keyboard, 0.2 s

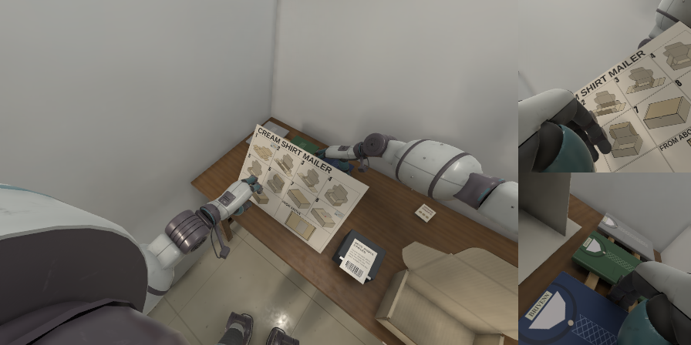R 313 726 547, 0 100 0, -74 0 67, 119, tips 21 -27 144, 30 131 152, 6 127 154. L -23 609 344, 35 82 46, -50 57 -65, 37, tips 21 -29 153, 30 -87 154, 6 -87 155. Base. Camera 756, 0 80 59, 100 0 0

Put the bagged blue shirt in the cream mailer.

R> x2 thumb 0 16 6 index 0 -12 5 middle 0 -3 1
